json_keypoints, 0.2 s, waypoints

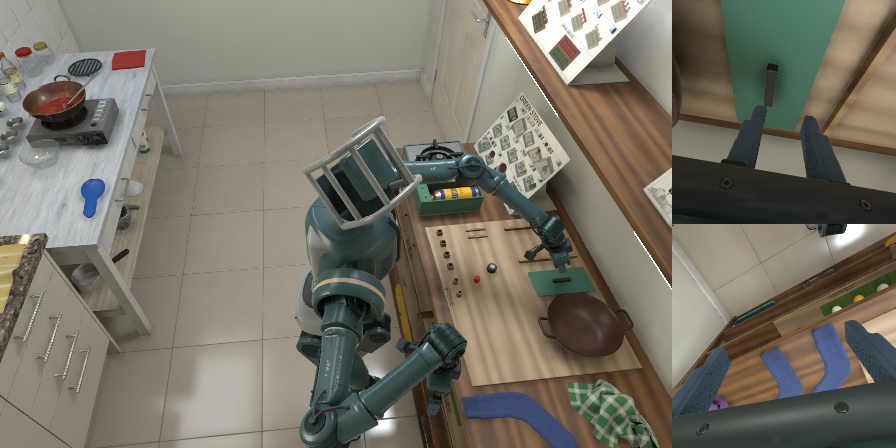R 271 -366 297, 0 0 -100, 0 100 0, 110. L 697 204 91, 43 9 -90, -21 98 0, 34. Base. Camera 139 -852 1390, -12 65 -75, 99 16 -1
{"right": {"points": [270.8, -365.8, 416.7, 270.8, -430.9, 296.8, 270.8, -300.9, 296.7]}, "left": {"points": [644.9, 192.7, 198.4, 691.2, 230.0, 90.7, 702.3, 177.2, 90.7]}, "base": [0.0, 0.0, 0.000]}

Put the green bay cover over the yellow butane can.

{"right": {"points": [270.8, -365.7, 416.9, 270.7, -430.7, 296.9, 270.8, -300.7, 296.9]}, "left": {"points": [661.5, 175.2, 178.5, 709.1, 215.4, 72.5, 722.9, 163.1, 72.6]}, "base": [-0.1, 0.1, 0.000]}
